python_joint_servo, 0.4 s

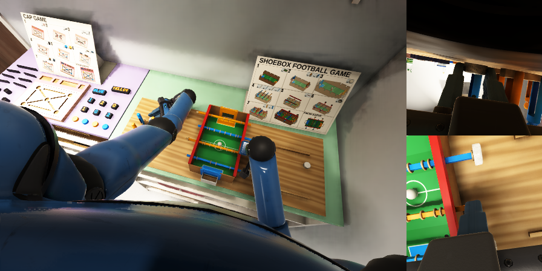R joints -27 -5 126 -10 -101 24, 430 -81 111, 37 -1 -93, -2 -100 0, 0. L joints 3 38 30 -53 -100 -57, 518 412 25, -42 76 -49, -87 -49 0, 29. Torso joints 687. Base. Camera 93 18 794, 46 13 -88, 28 -96 0
right.servo_j([-0.472, -0.082, 2.195, -0.180, -1.768, 0.427])
right.gripper.move(0.000)
left.servo_j([0.049, 0.664, 0.523, -0.920, -1.747, -1.002])
left.gripper.move(0.029)
torso.move(0.687)
base.move(0.000, 0.000, 0.000)

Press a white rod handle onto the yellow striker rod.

right.servo_j([-0.471, -0.095, 2.166, -0.178, -1.725, 0.435])
left.servo_j([0.049, 0.581, 0.789, -0.954, -1.856, -1.153])
left.gripper.move(0.000)
